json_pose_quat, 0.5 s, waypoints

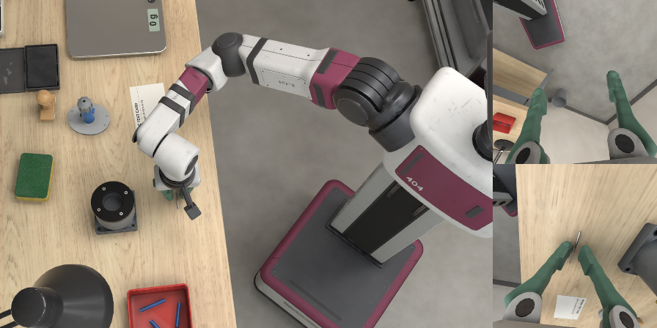R 333 -417 18, 0 0 -100, 72 -70 0, 14. L 271 287 262, 0 0 -100, 0 100 0, 100. Camera 675 -157 1354, -34 -13 -93, -60 79 11
{"right": {"position": [0.333, -0.417, 0.018], "rotation": [0.000, 0.922, 0.388, 0.000], "gripper": 0.014}, "left": {"position": [0.271, 0.287, 0.262], "rotation": [0.000, 0.000, -1.000, 0.000], "gripper": 0.100}}

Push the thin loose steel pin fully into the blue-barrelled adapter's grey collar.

{"right": {"position": [0.333, -0.417, 0.012], "rotation": [0.001, 0.922, 0.388, 0.000], "gripper": 0.006}}
